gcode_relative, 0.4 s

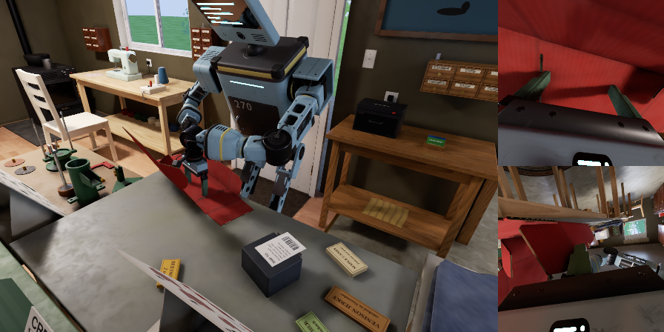R 297 -133 860, 43 86 -28, -89 45 1, 0. L 466 -12 815, 0 0 -100, -24 -97 0, 109. Base. Camera 1112 695 1424, -72 -50 -48, -58 81 2

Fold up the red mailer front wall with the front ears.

T1 G91 G1 X25.3 Y-6.5 Z6.6 A-3.7 B2.1 C-0.7 S0.0
T2 G91 G1 X0.0 Y0.0 Z0.0 A0.0 B0.0 C0.0 S109.6
